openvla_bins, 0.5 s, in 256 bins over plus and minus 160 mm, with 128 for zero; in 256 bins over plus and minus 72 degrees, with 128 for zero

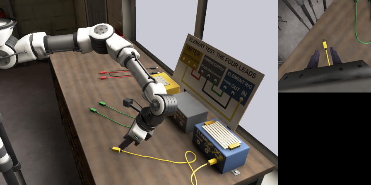R -49 171 868, -54 60 59, 31 -52 80, 36. Base. Camera 671, 0 -84 -54

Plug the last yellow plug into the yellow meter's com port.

110 146 146 128 126 126 84 128 128 128
